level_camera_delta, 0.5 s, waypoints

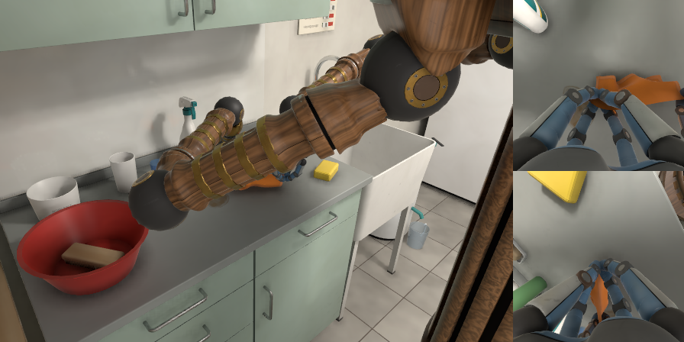R 101 603 1045, -2 93 36, -68 25 -69, 0, tips 0 -6 182, 10 3 180, 2 14 181, -12 1 182. L -79 605 1036, -2 93 36, 68 -25 69, 1, tips 0 9 180, 11 1 180, -4 -12 179, -16 -3 179. Camera 664, 0 49 87, 100 -1 0

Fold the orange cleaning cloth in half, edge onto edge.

R503529449517500501499t500519490i476497485m499475485r526500483 L502529449517500500499t500483490i477500485m504521487r521503487
